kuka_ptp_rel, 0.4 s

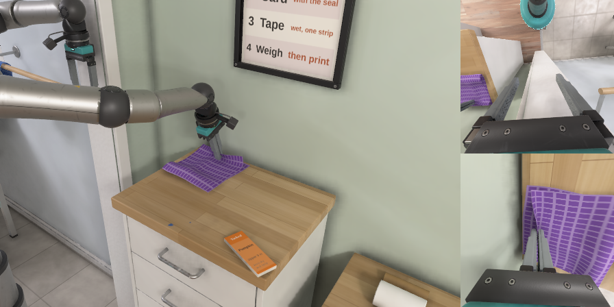R joints 74 45 -78 44 -98 62 89, 582 -404 1046, 35 0 -94, -94 1 -35, 2. L joints 101 12 -86 87 100 -96 76, 399 -39 1220, 0 0 -100, 0 100 0, 80. Torso joints 415. Camera -252 -1021 1617, 72 50 -48, 58 -82 3

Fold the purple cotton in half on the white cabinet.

R: PTP_REL {A1 0.37, A2 -0.57, A3 0.00, A4 -1.77, A5 -0.70, A6 -0.66, A7 2.31}
R: GRIP(0.0)
